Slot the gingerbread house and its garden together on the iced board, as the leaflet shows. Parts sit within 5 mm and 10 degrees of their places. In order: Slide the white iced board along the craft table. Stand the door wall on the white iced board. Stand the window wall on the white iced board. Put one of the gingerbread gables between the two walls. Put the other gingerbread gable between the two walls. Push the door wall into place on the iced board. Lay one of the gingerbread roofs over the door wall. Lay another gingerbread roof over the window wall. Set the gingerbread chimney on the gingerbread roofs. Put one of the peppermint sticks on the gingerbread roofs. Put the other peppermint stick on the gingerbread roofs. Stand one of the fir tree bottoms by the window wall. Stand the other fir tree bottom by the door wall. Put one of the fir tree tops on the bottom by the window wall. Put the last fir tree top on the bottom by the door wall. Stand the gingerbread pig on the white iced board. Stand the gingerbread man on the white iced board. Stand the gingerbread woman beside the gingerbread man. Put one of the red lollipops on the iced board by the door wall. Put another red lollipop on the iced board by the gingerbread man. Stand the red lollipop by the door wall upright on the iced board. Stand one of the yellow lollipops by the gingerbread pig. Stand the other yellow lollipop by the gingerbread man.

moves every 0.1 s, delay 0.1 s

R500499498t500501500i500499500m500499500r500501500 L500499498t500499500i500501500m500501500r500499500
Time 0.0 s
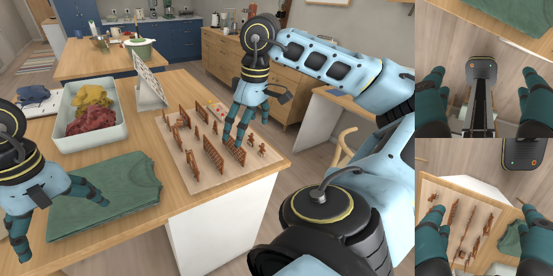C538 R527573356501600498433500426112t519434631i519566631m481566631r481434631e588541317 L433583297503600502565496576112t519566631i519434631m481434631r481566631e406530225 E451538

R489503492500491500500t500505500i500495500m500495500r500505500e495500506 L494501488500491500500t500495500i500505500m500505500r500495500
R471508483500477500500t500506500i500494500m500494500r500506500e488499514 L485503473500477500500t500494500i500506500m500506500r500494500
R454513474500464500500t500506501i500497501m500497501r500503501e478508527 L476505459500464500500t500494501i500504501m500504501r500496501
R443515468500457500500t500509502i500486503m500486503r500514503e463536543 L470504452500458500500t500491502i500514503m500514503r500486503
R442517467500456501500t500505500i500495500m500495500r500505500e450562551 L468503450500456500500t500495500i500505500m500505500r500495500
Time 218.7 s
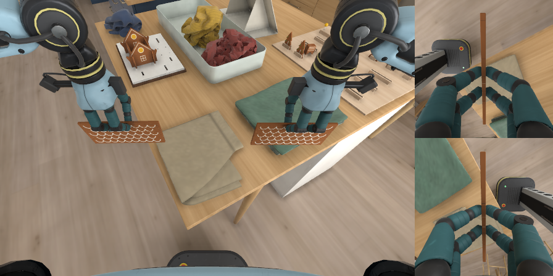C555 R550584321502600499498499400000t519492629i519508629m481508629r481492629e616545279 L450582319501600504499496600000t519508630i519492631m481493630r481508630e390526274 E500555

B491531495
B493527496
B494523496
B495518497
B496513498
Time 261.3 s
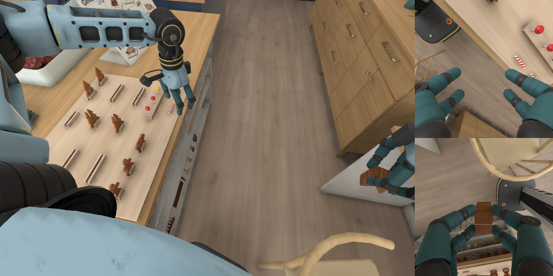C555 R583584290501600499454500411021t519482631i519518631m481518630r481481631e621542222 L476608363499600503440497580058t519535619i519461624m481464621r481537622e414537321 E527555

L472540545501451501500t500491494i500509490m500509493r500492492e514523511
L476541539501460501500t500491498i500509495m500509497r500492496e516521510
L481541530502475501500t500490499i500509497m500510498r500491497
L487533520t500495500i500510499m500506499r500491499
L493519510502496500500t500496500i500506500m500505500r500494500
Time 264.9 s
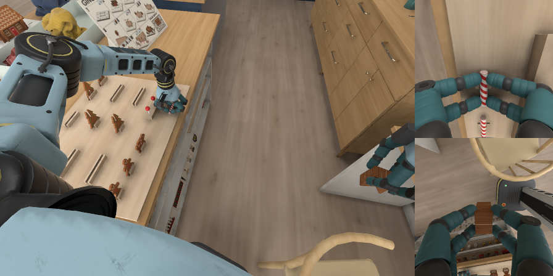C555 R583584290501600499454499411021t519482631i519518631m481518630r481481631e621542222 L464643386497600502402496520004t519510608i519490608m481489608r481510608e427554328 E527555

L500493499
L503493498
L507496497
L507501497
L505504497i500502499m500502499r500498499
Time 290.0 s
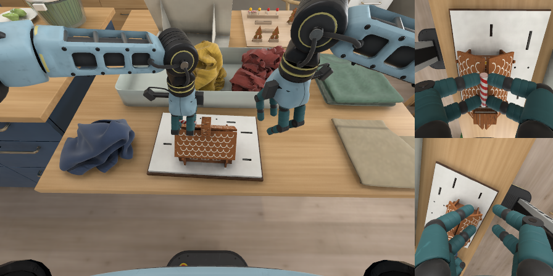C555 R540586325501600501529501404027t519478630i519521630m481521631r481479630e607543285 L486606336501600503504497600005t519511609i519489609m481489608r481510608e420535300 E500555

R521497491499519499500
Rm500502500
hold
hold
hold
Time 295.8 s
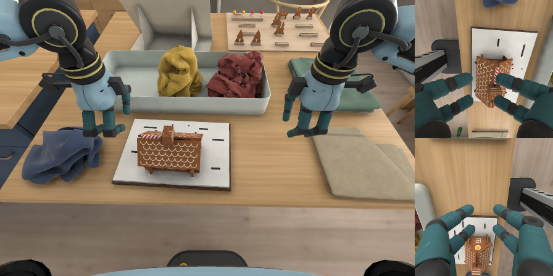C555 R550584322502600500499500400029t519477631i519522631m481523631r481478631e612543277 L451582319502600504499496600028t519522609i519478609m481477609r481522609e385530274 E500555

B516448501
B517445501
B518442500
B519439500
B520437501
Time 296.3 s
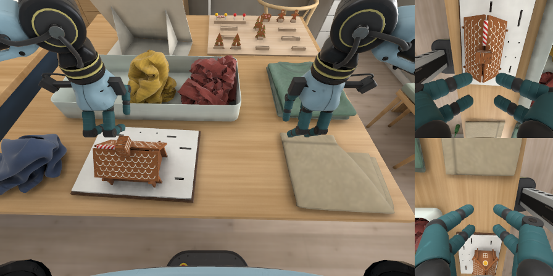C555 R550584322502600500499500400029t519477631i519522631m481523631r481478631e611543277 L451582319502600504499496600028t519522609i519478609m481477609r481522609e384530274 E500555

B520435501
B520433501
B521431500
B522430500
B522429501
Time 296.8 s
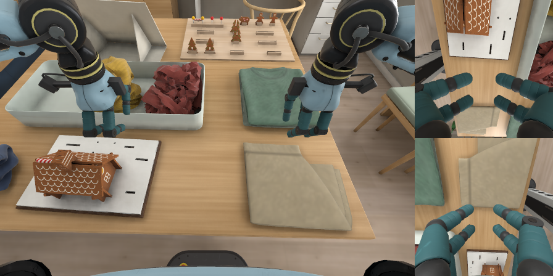C555 R550584322502600500499500400029t519477631i519522631m481523631r481478631e610543277 L451582319501600504499496600028t519522609i519478609m481477609r481522609e383530274 E500555

B522428501
B523427501
B523427501
B523427501
B522427500
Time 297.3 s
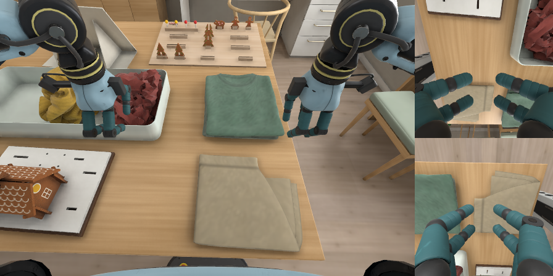C555 R550584321502600500499500400029t519477631i519522631m481523631r481478631e610543276 L450582319501600504499496600028t519522609i519478609m481477609r481522609e383530274 E500555

B522428501
B522429501
B522429501
B521431500
B521433501
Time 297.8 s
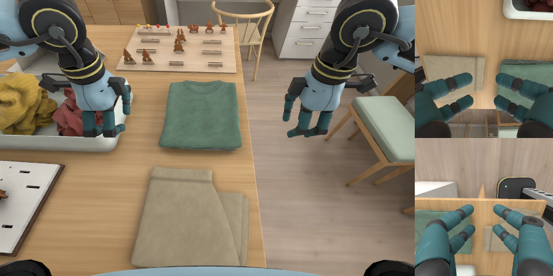C555 R550584321502600500499500400029t519477631i519522631m481523631r481478631e610543276 L450582319501600504499496600028t519522609i519478609m481477609r481522609e383530274 E500555

B521434501
B520436501
B519439500
B518442500
B517444501
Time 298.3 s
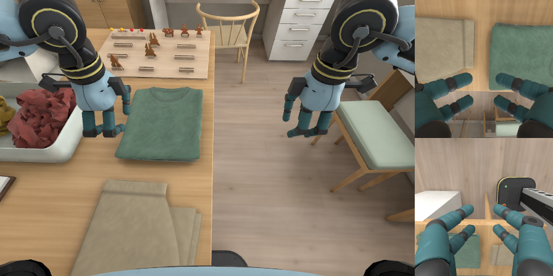C555 R550584321502600500499500400029t519477631i519522631m481523631r481478631e610543276 L450582319501600504499496600028t519522609i519478609m481477609r481522609e383530274 E500555

B516447501
B515451500
B514454500
B513458501
B512461501
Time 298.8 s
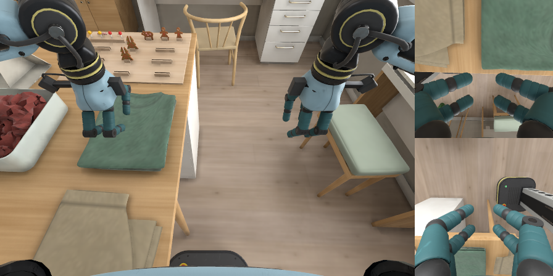C555 R550584321502600500499500400029t519477631i519522631m481523631r481478631e611543277 L450582319501600504499496600028t519522609i519478609m481477609r481522609e384530274 E500555

B511465500
B510469500
B508474500
B507478500
B505482500
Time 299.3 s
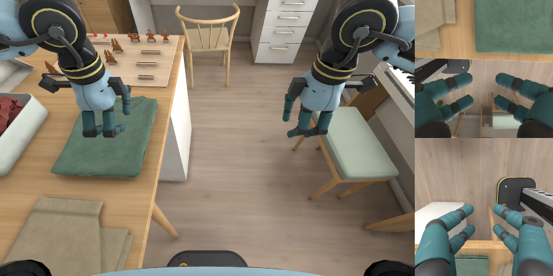C555 R550584321502600500499500400029t519477631i519522631m481523631r481478631e612543277 L450582319501600504499496600028t519522609i519478609m481477609r481522609e385530274 E500555

B504486500
B503491500
hold
B501498501
B504498502
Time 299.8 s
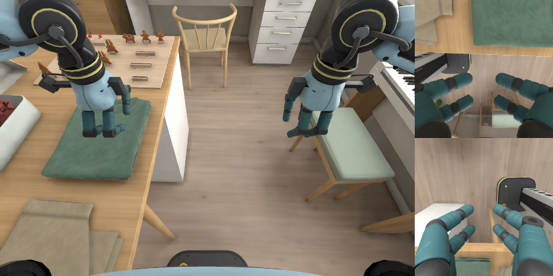C555 R550584321502600500499500400029t519477631i519522631m481523631r481478631e613543277 L450582319501600504499496600028t519522609i519478609m481477609r481522609e386530275 E500555

B509496503
B513495503
B517492504
B521490506
B525489508
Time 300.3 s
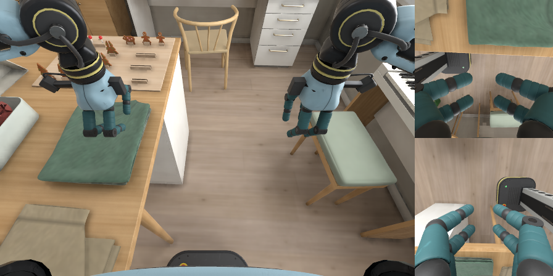C555 R550584322502600500499500400029t519477631i519522631m481523631r481478631e613543277 L451582319501600504499496600028t519522609i519478609m481477609r481522609e387530274 E500555

B529488508
B533486509
B537484510
B540482511
B544481512
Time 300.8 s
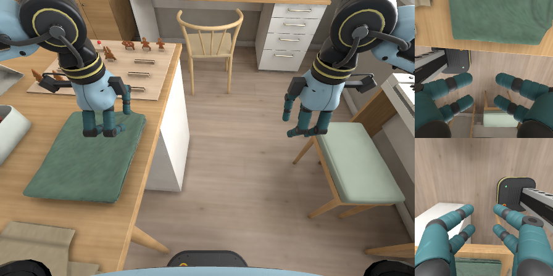C555 R550584322502600500499500400029t519477631i519522631m481523631r481478631e613543276 L451582319502600504499496600028t519522609i519478609m481477609r481522609e386530274 E500555

B547480513
B549478514
B551477515
B554477515
B557476516
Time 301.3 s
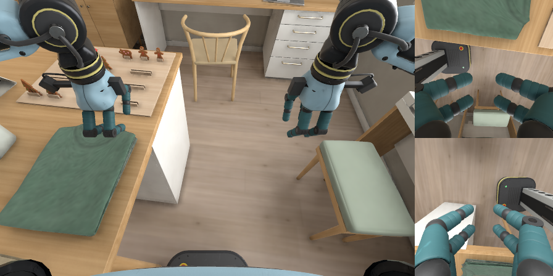C555 R550584322502600500499500400029t519477631i519522631m481523631r481478631e613543274 L450582319501600504499496600028t519522609i519478609m481477609r481522609e386530273 E500555

B558475516
B560474517
B561474517
B562473517
B562473517
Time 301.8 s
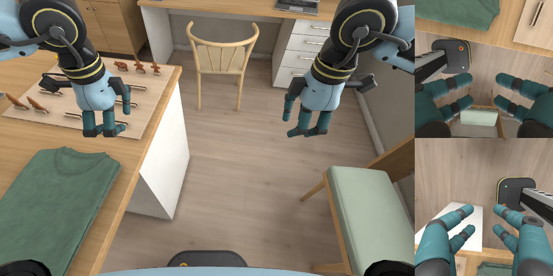C555 R550584322502600500499500400029t519477631i519522631m481523631r481478631e612543274 L450582319501600504499496600028t519522609i519478609m481477609r481522609e386530272 E500555

B563473518
B563473518
B562473518
B561473517
B561474517
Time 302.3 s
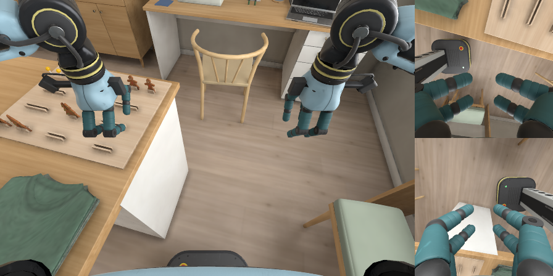C555 R550584321502600500499500400029t519477631i519522631m481523631r481478631e612543273 L450582319501600504499496600028t519522609i519478609m481477609r481522609e386530272 E500555

B560474517
B558475516
B556476515
B554477515
B552477515
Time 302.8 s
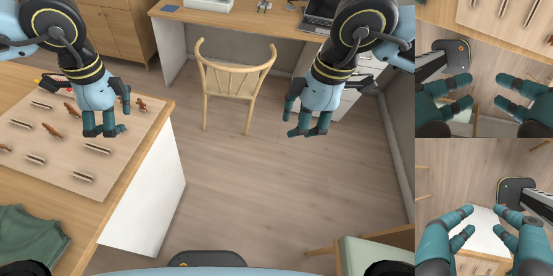C555 R550584321502600500499500400029t519477631i519522631m481523631r481478631e612543274 L450582319501600504499496600028t519522609i519478609m481477609r481522609e386530272 E500555

B550478514
B547480513
B543481512
B540482511
B537484511
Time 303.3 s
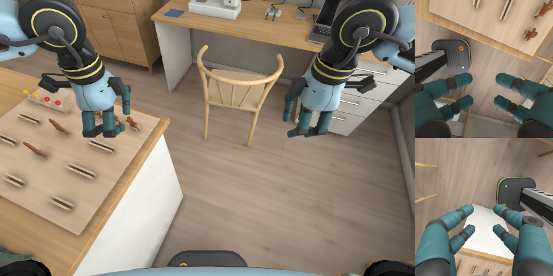C555 R550584321502600499499499400029t519477631i519522631m481523631r481478631e613543274 L450582319501600504499496600028t519522609i519478609m481477609r481522609e386530272 E500555

B534486510
B529487508
B525488507
B521490506
B518493505
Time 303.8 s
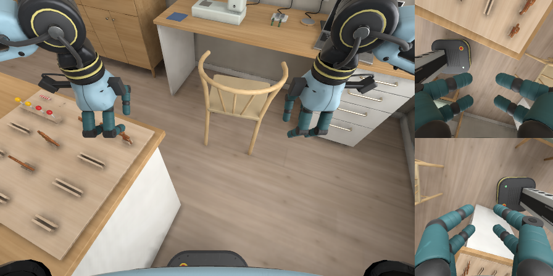C555 R550584321502600499499500400029t519477631i519522631m481523631r481478631e613543275 L450582319501600504499496600028t519522609i519478609m481477609r481522609e386530273 E500555

B513495504
B509496502
hold
hold
hold
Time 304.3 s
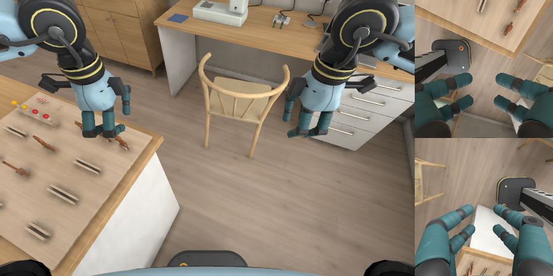C555 R550584321502600499499500400029t519477631i519522631m481523631r481478631e614543277 L450582318501600504499496600028t519522609i519478609m481477609r481522609e387530274 E500555

hold
hold
hold
hold
hold
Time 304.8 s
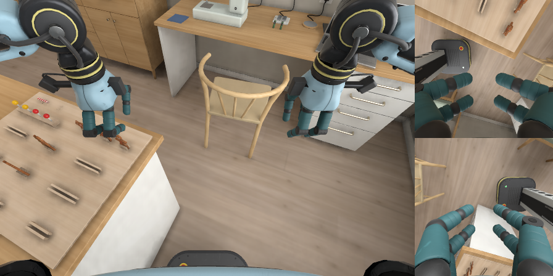C555 R550584321502600500499500400029t519477631i519522631m481523631r481478631e614543277 L450582319501600504499496600028t519522609i519478609m481477609r481522609e387530275 E500555

hold
B502499500
B506498501
B512496502
B518493504
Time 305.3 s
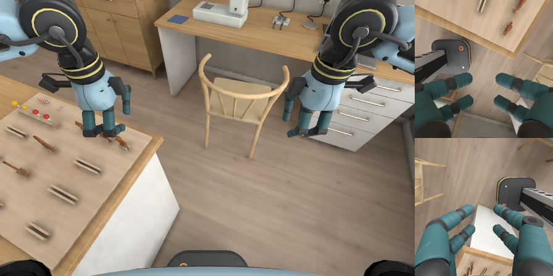C555 R550584322502600500499500400029t519477631i519522631m481523631r481478631e614543278 L450582319501600504499496600028t519522609i519478609m481477609r481522609e387530275 E500555

B524491505
B530489506
B536487506
B540485507
B544484508
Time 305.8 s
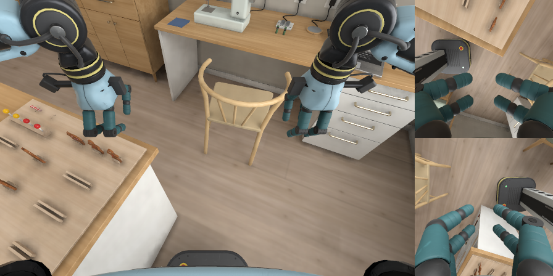C555 R550584322502600500499500400029t519477631i519522631m481523631r481478631e613543276 L451582319501600504499496600028t519522609i519478609m481477609r481522609e386530274 E500555

B549482509
B552481510
B555480511
B557479511
B559479511
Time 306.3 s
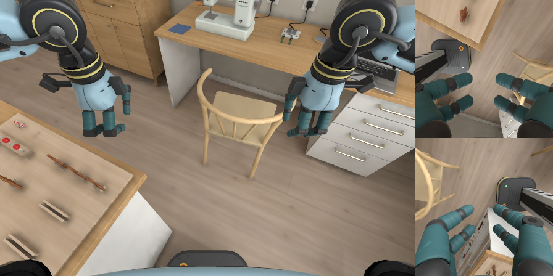C555 R550584322502600500499500400029t519477631i519522631m481523631r481478631e613543274 L450582319501600504499496600028t519522609i519478609m481477609r481522609e386530273 E500555

B560479511
B560478511
B560478511
B559479511
B557479511
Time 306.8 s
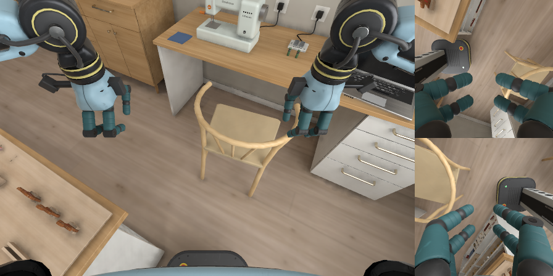C555 R550584321502600500499500400029t519477631i519522631m481523631r481478631e612543274 L450582319501600504499496600028t519522609i519478609m481477609r481522609e386530272 E500555

B555480510
B553481510
B549482509
B545483508
B540485507
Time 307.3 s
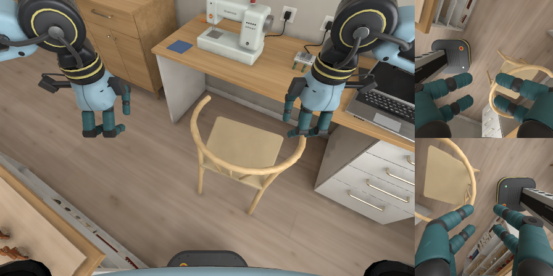C555 R550584321502600499499499400029t519477631i519522631m481523631r481478631e613543274 L450582319501600504499496600028t519522609i519478609m481477609r481522609e386530272 E500555

B535487507
B530489506
B525491505
B519493503
B513496502
